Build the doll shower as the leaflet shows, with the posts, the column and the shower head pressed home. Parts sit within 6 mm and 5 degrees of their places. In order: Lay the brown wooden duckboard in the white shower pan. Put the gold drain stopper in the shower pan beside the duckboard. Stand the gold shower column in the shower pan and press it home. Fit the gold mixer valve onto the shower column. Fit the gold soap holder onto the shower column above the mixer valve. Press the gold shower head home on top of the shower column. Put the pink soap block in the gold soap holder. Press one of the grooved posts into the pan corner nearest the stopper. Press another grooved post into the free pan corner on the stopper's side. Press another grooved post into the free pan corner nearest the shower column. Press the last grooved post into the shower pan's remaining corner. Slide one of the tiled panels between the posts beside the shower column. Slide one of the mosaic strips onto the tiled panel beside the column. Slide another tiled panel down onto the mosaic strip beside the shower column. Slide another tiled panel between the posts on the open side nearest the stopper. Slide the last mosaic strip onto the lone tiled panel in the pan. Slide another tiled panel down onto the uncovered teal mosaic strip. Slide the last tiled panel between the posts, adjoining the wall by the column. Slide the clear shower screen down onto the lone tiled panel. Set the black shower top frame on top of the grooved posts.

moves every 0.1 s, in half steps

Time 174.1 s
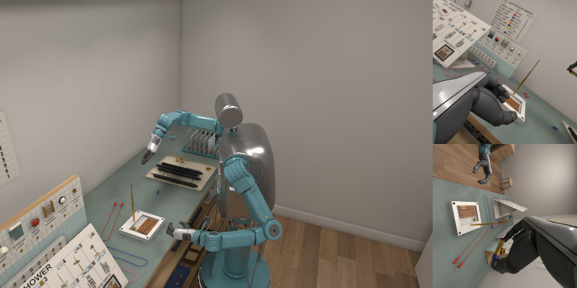C527 R421709598445584500500500400030t514516624i515577625m506545562e460687689 L469755532462526589592500539031t515477625i521430625m504430625e576751526

B499526485
B499536479
B499545474
B500552470
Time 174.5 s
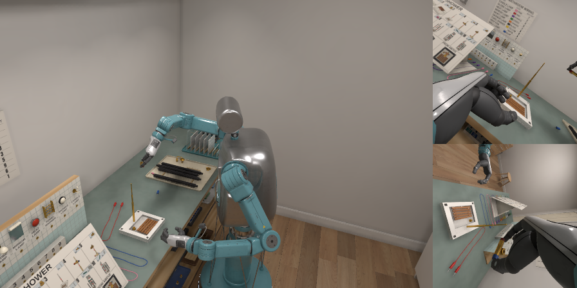C527 R421709589445584504493500400030t514516624i515577625m506545562e466687679 L464755521469526591595500532031t515477625i521430625m504430625e571751510

B500558466
B499562464
B499564462
B500564462
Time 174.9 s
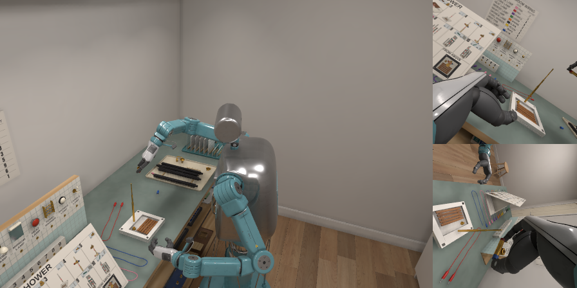C527 R420709578446584509483500401030t514516624i515577625m506545562e474687661 L456755505478526594597500523031t515477625i521430625m504430625e560751481

B500563463
B500561464
B499557467
B499550471
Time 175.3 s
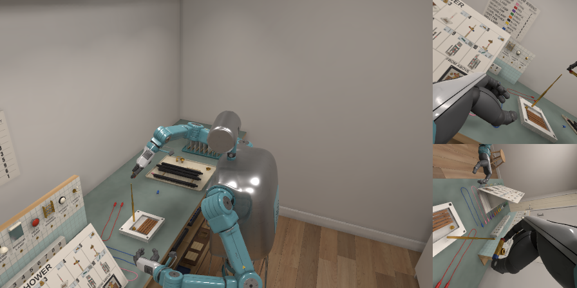C527 R418709566447584515472500404030t514516624i515577625m506545562e481687642 L445755489489526596599500512031t515477625i521430625m504430625e546751454

B499542475
B500533480
B500524486
B499513492
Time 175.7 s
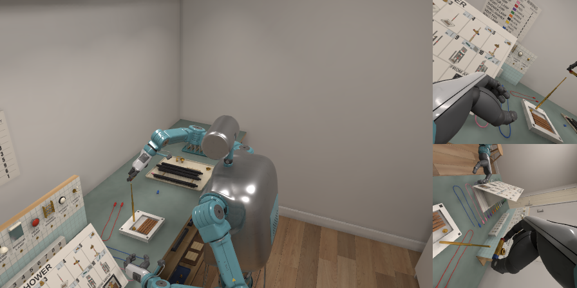C527 R415709558449584519466500406030t514516624i515577625m506545562e483687631 L437755481495526596600500505031t515477625i521430625m504430625e536751439

hold
hold
hold
hold
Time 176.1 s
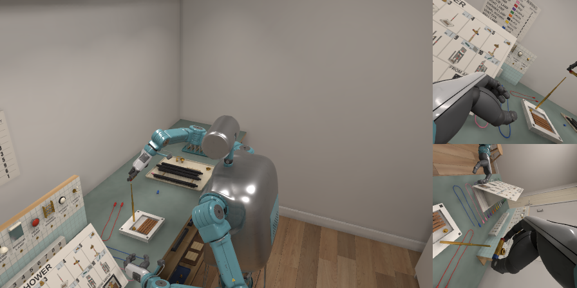C527 R415709559449584519466500406030t514516624i515577625m506545562e484687631 L437755481495526596600500505031t515477625i521430625m504430625e536751438

hold
hold
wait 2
E500496
E500482
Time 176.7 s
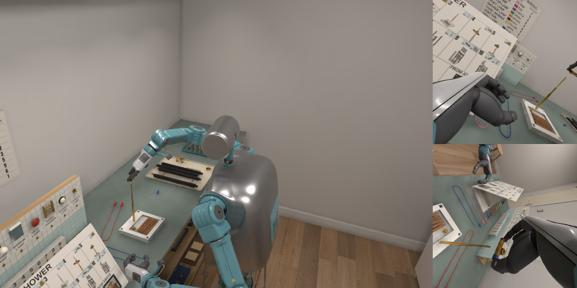C527 R415709559449584519466500406030t514516624i515577625m506545562e484687631 L438755481495526596600500505031t515477625i521430625m504430625e536751438

E500468
E500466
hold
hold
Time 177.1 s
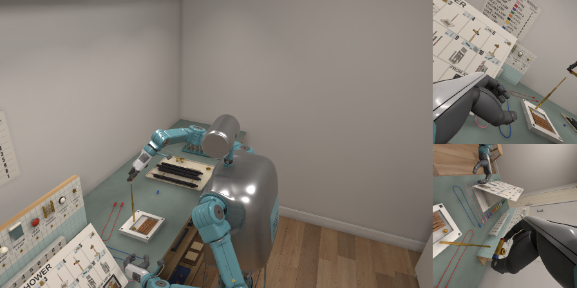C527 R415709559449584519466500406030t514516624i515577625m506545562e484687631 L437755481495526596600500505031t515477625i521430625m504430625e536751438

hold
hold
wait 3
R499502498500502500500
R499506496500504500500
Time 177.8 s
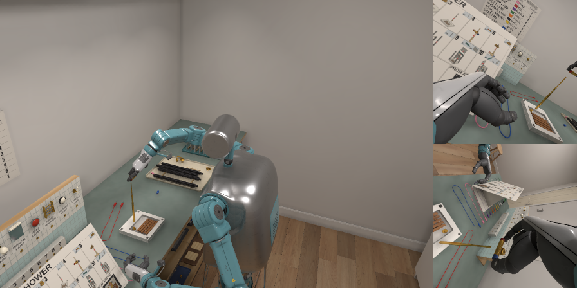C527 R415709559449584519465500406030t514516624i515577625m506545562e484687631 L437755481495526596600500505031t515477625i521430625m504430625e536751438

R500512494502506499500
R500518492502506501500
R500518492502506501500
R500516494500506500500
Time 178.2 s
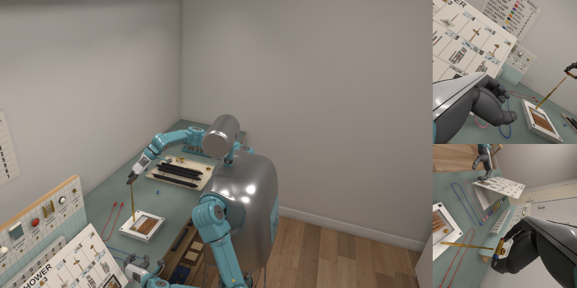C527 R415713557449583523461501408030t514516624i515577625m506545562e483688629 L437755481495526596600500505031t515477625i521430625m504430625e536751438

R501512496500504500500
R501510498
R500506500
R500504500
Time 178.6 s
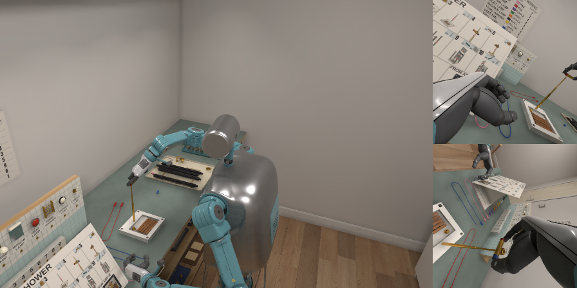C527 R415714557450583523460501409030t514516624i515577625m506545562e482689629 L437755481495526596600500505031t515477625i521430625m504430625e536751438

hold
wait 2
Rt502513499
hold
hold
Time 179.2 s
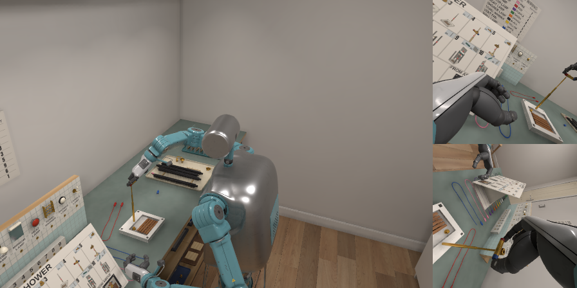C527 R415715557450583523460501409030t515515624i515577625m506545562e482689629 L437755481495526596600500505031t515477625i521430625m504430625e536751438

hold
R500504500
R500508500
R500510500
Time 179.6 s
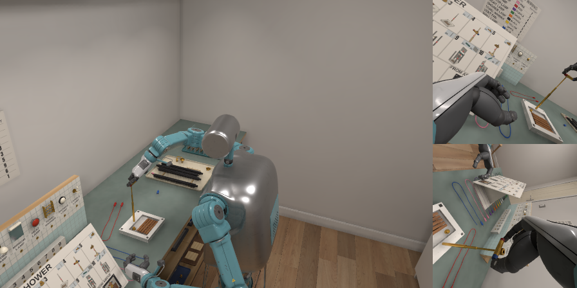C527 R415715557450583523460501409030t515515625i515577625m506545562e482689629 L438755481495526596600500505031t515477625i521430625m504430625e536751438

R500510500
R500512500
R500512500
R498512501
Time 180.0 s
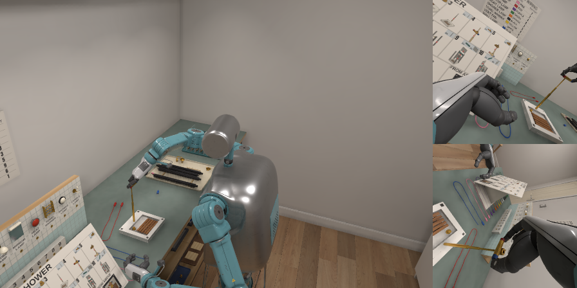C527 R415718557450583523460501409030t515516625i515577625m506545562e482691629 L437755481495526596600500505031t515477625i521430625m504430625e536751438

R498512501
R500512500
R502512499
R500512500
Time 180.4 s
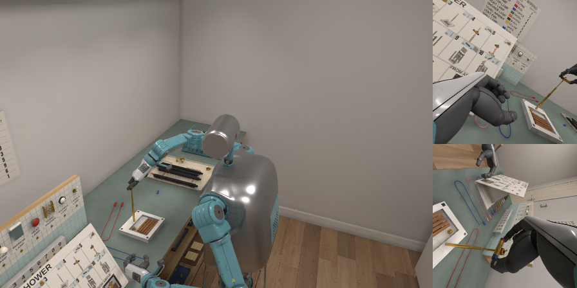C527 R415720557450583523460501409030t515516625i515577625m506545562e483692629 L437755481495526596600500505031t515477625i521430625m504430625e536751438

R500512500
R501512502
R501512502
R500512500
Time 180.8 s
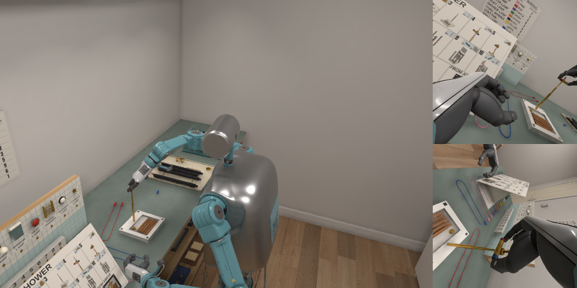C527 R415723557450583523460501409030t515516625i515577625m506545562e483694630 L437755481495526596600500505031t515477625i521430625m504430625e536751438

R500510500
R500510500
R500512500
R500512500t500513498
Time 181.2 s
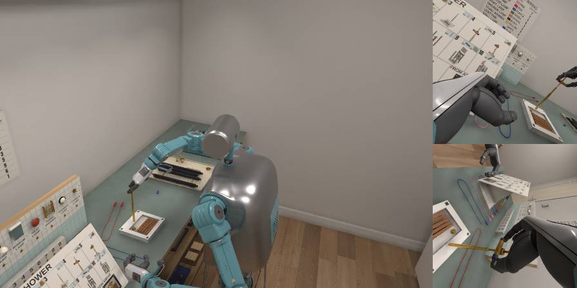C527 R415725557450583523460501409030t515516625i515577625m506545562e483695630 L438755481495526596600500505031t515477625i521430625m504430625e536751438

R500512500
R501512502
R501512502
R498510501
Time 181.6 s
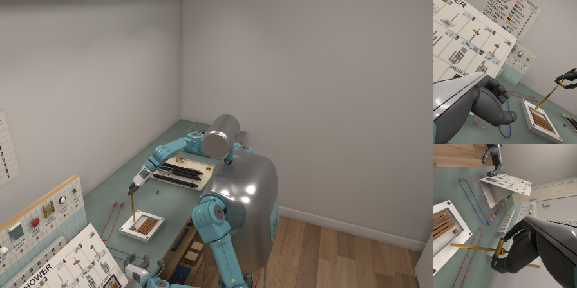C527 R415728557450583523460501409028t515517624i515575625m506545562e483697630 L437755481495526596600500505031t515477625i521430625m504430625e536751438

R500512500t501515498i501486498
R500512500t501510499i501492499
R500500500t500496502i499504502m500499512
Rt500498502i499502502
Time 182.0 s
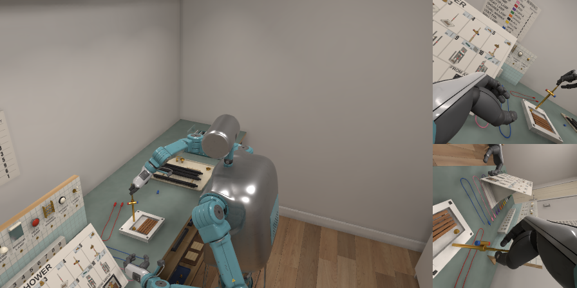C527 R415730557450583523460501409006t516532623i516561623m506545562e483698630 L437755481495526596600500505031t515477625i521430625m504430625e536751438

Rt500499502i499501502
Rt500504500
Rt500506500i500495500
Rt499506500i500494500
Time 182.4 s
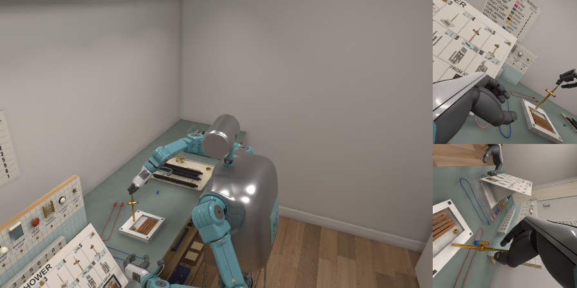C527 R415729557450583523460501409007t516531625i516562626m506544574e483698630 L437755481495526596600500505031t515477625i521430625m504430625e536751438

Rt500505500i501494500
Rt500505500i501494500
Rt500505500i501494500
Rt500505500i501494500
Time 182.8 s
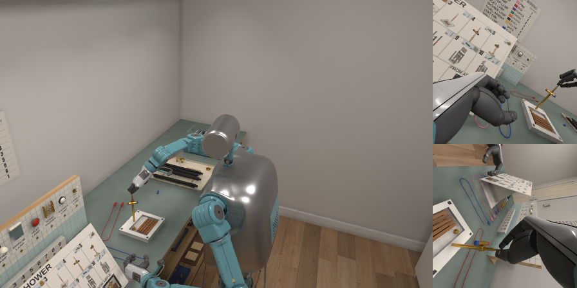C527 R415729557450583523460501409000t515537625i516555626m506544574e483698630 L437755481495526596600500505031t515477625i521430625m504430625e536751438

Rt500505500
Rt500503499i500495499
Rt500509497i501491497m500500498
Rt501512496i502489496m500500497
Rt501513495i502487495
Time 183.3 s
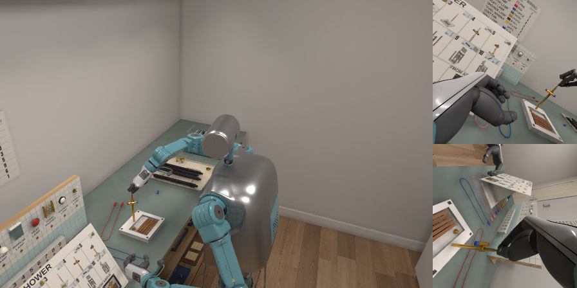C527 R415729557450583523460501409000t515542624i517549625m506544573e483698630 L437755481495526596600500505031t515477625i521430625m504430625e536751438

Rt501510496i501490496m500500497
Rt500504499i500497499m500500497
Rt501502500i500501500
Rt501503500i500501500m500500501
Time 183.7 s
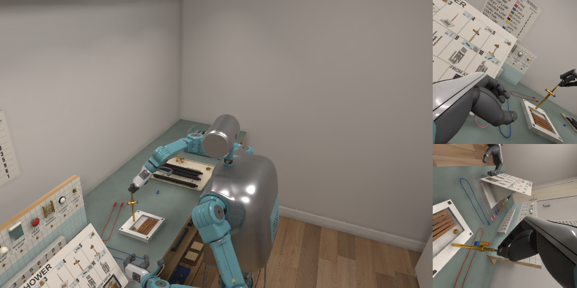C527 R415729557450583523460501409000t514541625i517549625m506544569e483698630 L437755481495526596600500505031t515477625i521430625m504430625e536751438

Rt501502500i500502501m500500503
Rm500500504
hold
Rt501505499i500498500m500500502
Rt501508498i500494498m500499500
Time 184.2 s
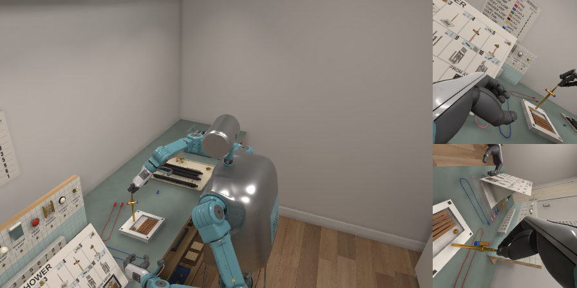C527 R415729557450583523460501409000t515542625i517551625m506544573e483698630 L437755481495526596600500505031t515477625i521430625m504430625e536751438

Rt501511496i501490496m500500498
Rt502512496i502489496m500500497
Rt502510497i502491497m500500497
Rt502511496i502490496m500500497
Rt502506498i501494498m500500497
Rt502503499i500497499m500500499
Rt502509497i501491497m500500499
Rt502508497i501492497m500500499
Rt502507498i501494498
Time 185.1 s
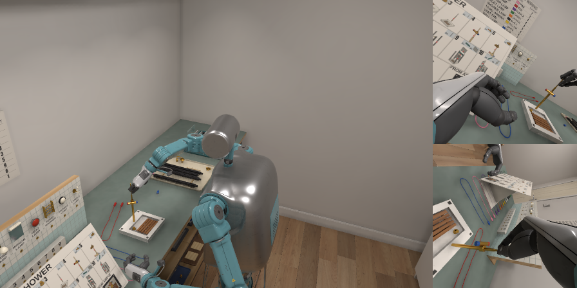C527 R415729557450583523460501409000t514543624i517550625m506544568e483698630 L437755481495526596600500505031t515477625i521430625m504430625e536751438

Rt502506498m500500501
Rt502510496i501490496m500500499
Rt502509497i501491497
hold
Rt503511496i502489496m500501498
Rt502505499i501495499m500500499
Rt502501500i500499500m500500502
Rt502500500i500501500m500499505
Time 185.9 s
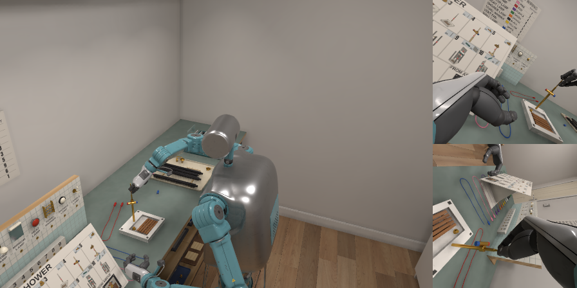C527 R415729557450583523460501409000t514542625i517549625m506544566e483698630 L437755481495526596600500505031t515477625i521430625m504430625e536751438

Rm500500506
Rt502512496i501490496m500500503
Rt502515495i502486495m500500497
Rt502514495m500500497
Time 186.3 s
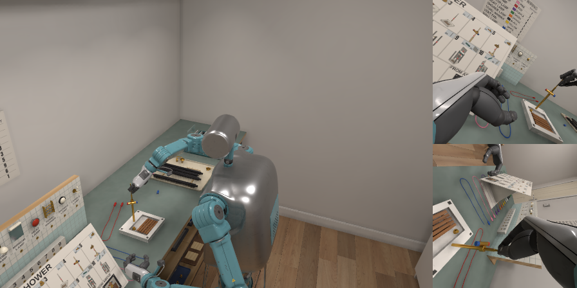C527 R415729557450583523460501409000t513544624i517550625m506544569e483698630 L437755481495526596600500505031t515477625i521430625m504430625e536751438

R502500499t503508497i502491497m500500499
R506500498t502502499i500498499m500500504
R512500497t503492500i499509501m500500506
R517500494t502499500i499505501
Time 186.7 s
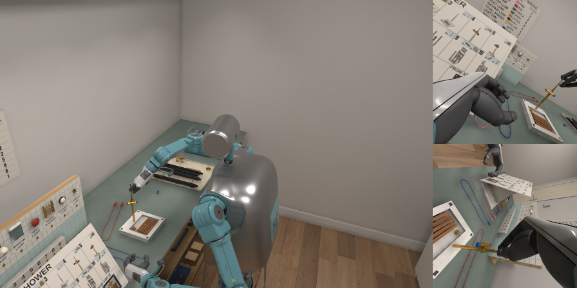C527 R417729557450583523459501409000t513541625i517549625m506543572e483698630 L437755481495526596600500505031t515477625i521430625m504430625e536751438

R524496490t502495500i498512502
R532492488t501502500i500502500
R536488487t500496500i498510501
R535488485t500491500i498513500
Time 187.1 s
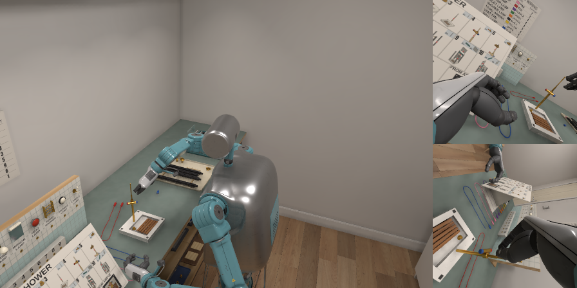C527 R424727554450583523459501409000t515537625i516554626m506544574e484697631 L438755481495526596600500505031t515477625i521430625m504430625e536751438

R522492490t500486500i499514500
Ri499513499
Ri500508499
R500500500
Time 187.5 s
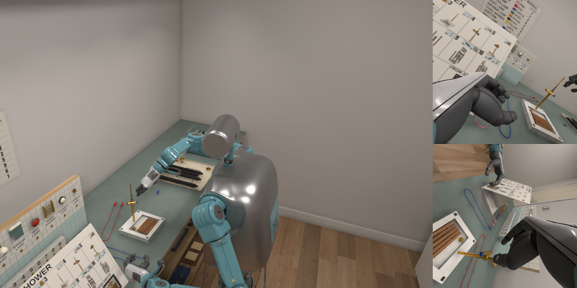C527 R426727553450583523459501409015t515525625i515568626m506544574e484697631 L437755481495526596600500505031t515477625i521430625m504430625e536751438

hold
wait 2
R498502499
R495506495i500499500
R491514490500498500500
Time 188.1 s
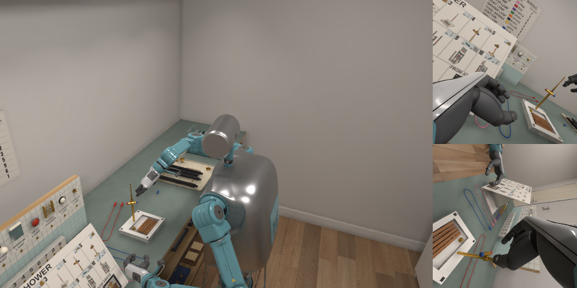C527 R425727553450583523460501409017t515524625i515569626m506544574e483697630 L438755481495526596600500505031t515477625i521430625m504430625e536751438

R487518489500496500500t500501500
R484524486498496501500
R481528482498496499500t500502500i500498500
R480530480499496498500t500501500i500499500
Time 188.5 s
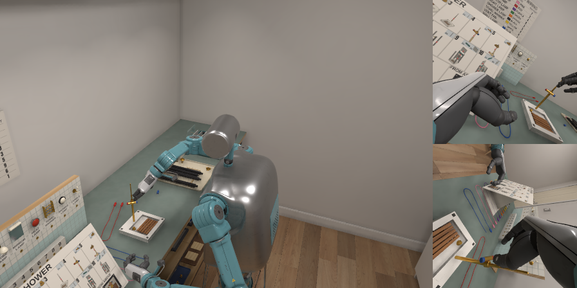C527 R422731550449583521462500408016t515525625i515569626m506544574e482700628 L438755481495526596600500505031t515477625i521430625m504430625e536751438

R481530482500496500500t500501500i500499500
R484530486498496501500
R487528491498496501500
R491526496
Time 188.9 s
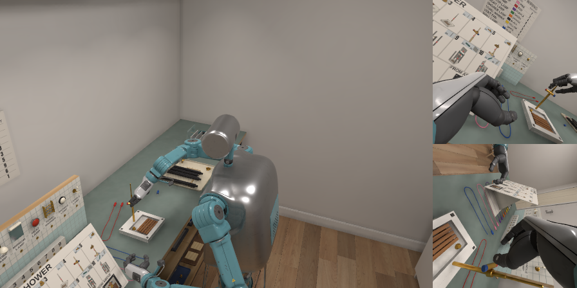C527 R419738547449584519464500407014t515526625i515568626m506544574e481704625 L438755481495526596600500505031t515477625i521430625m504430625e536751438

R494524500
R497522503
R499518502
R499512502
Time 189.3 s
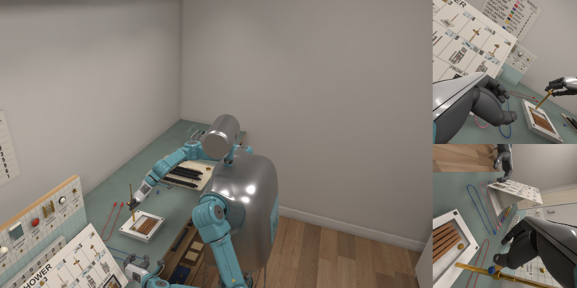C527 R417743547449584519465500406014t515526625i515568626m506544574e481707624 L437755481495526596600500505031t515477625i521430625m504430625e536751438

R501508502
hold
R500502500
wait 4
R501500502
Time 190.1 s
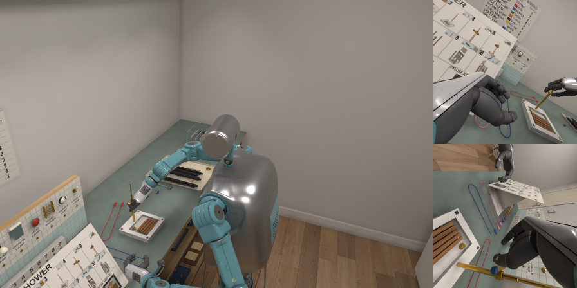C527 R417744547449584519465500406014t515526625i515568626m506544574e481707625 L437755481495526596600500505031t515477625i521430625m504430625e536751438

R503500503
R503500505
R504500507
R502500508
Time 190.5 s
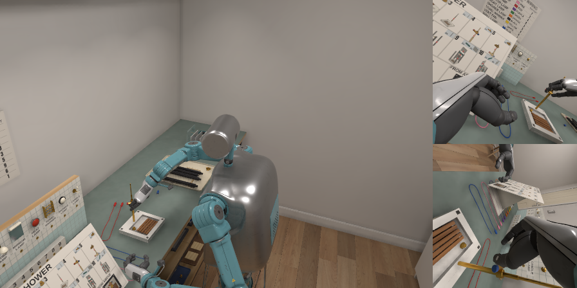C527 R418744548449584519465500406014t515526625i515568626m506544574e482707626 L437755481495526596600500505031t515477625i521430625m504430625e536751438

R502500508
R504500507
R504500507
R503500505
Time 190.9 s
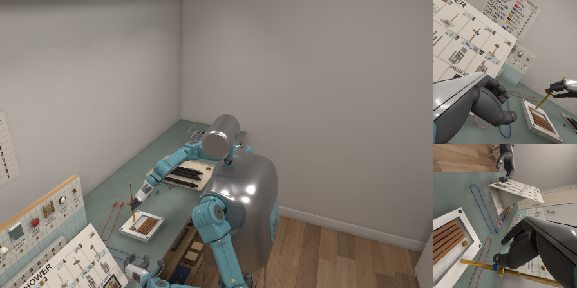C527 R419744549449584519465500406014t515526625i515568626m506544574e483707627 L437755481495526596600500505031t515477625i521430625m504430625e536751438

R503500505
R504500507
R503500510e504492509
R502500508
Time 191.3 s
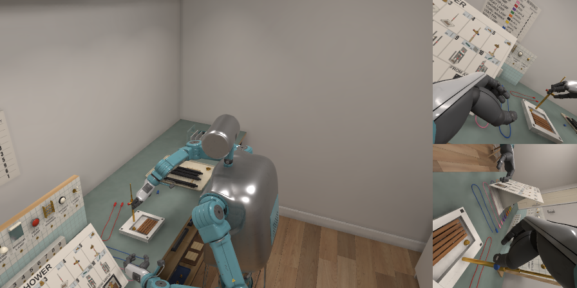C527 R419744551449584519465500406014t515526625i515568626m506544574e484707628 L438755481495526596600500505031t515477625i521430625m504430625e536751438

R502500508
R502500508
R500500508
R500500506
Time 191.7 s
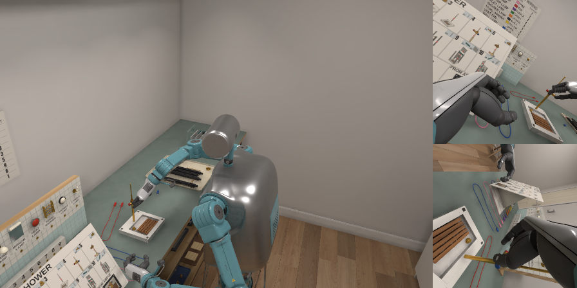C527 R420744553449584519465500406014t515526625i515568626m506544574e485706630 L437755481495526596600500505031t515477625i521430625m504430625e536751438

R500500506
R500500508
R500500508
R500498506
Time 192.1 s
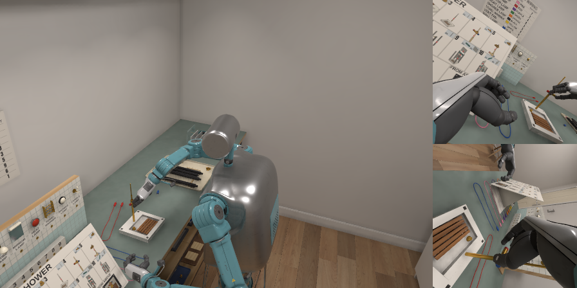C527 R420744554449584519465500406014t515526625i515568626m506544574e486706631 L437755481495526596600500505031t515477625i521430625m504430625e536751438

R500498506
R499500504
R499500502
hold
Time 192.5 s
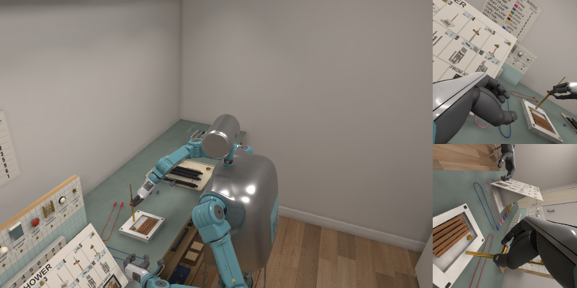C527 R419744555449584519465500406014t515526625i515568626m506544574e486706632 L438755481495526596600500505031t515477625i521430625m504430625e536751438

hold
hold
hold
hold
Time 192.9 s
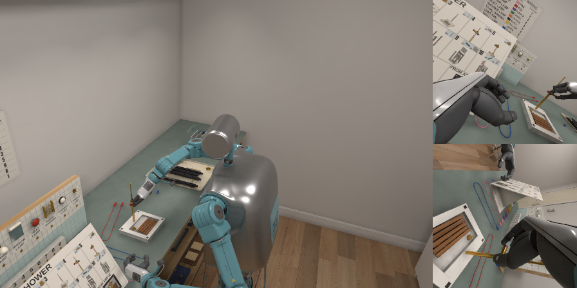C527 R419744555449584519465500406014t515526625i515568626m506544574e486706632 L437755481495526596600500505031t515477625i521430625m504430625e536751438

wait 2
R499500502
hold
R498500501
hold
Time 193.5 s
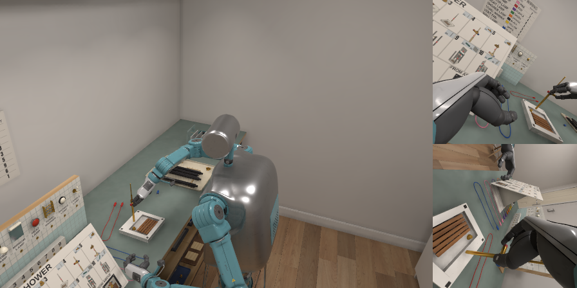C527 R419744555449584519465500406014t515526625i515568626m506544574e486706632 L437755481495526596600500505031t515477625i521430625m504430625e536751438

hold
R498500501
hold
hold
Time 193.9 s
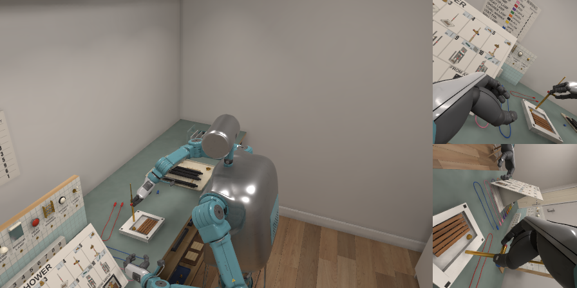C527 R419744555449584519465500406014t515526625i515568626m506544574e486706631 L437755481495526596600500505031t515477625i521430625m504430625e536751438

hold
hold
hold
hold
R502500499
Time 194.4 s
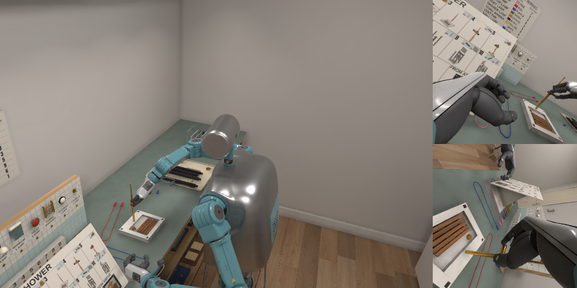C527 R419744555449584519465500406014t515526625i515568626m506544574e486706631 L437755481495526596600500505031t515477625i521430625m504430625e536751438

R504502499
R508502498
R509500496
R512498497
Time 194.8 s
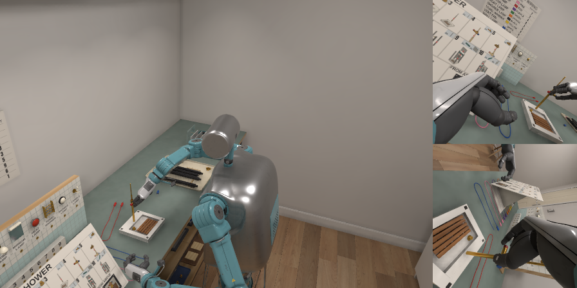C527 R420744555449584519465500406014t515526625i515568626m506544574e486706632 L437755481495526596600500505031t515477625i521430625m504430625e536751438

R514498496
R520496499
R525494500
R530492503
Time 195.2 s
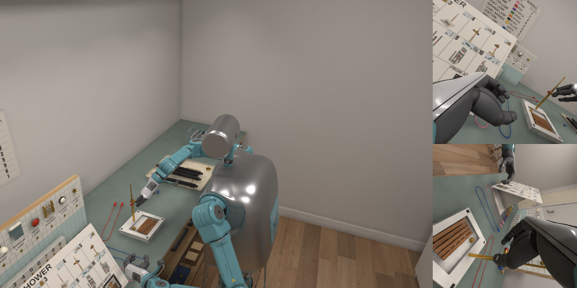C527 R424743554449584519465500406014t515526625i515568626m506544574e487706633 L437755481495526596600500505031t515477625i521430625m504430625e536751438

R530492505
R524494504
R517496502
hold
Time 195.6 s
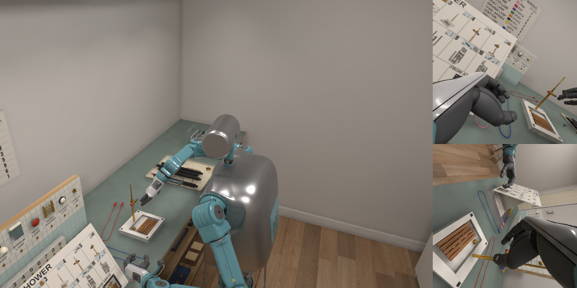C527 R430742555449584519465500406014t515526625i515568626m506544574e489706635 L438755481495526596600500505031t515477625i521430625m504430625e536751438

R502498499
hold
hold
hold
E492503
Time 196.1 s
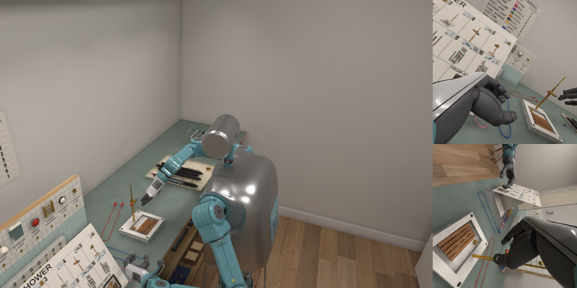C527 R430742555449584519465500406014t515526625i515568626m506544574e489706635 L437755481495526596600500505031t515477625i521430625m504430625e536751438

E468508
E435516
E408522
E397525
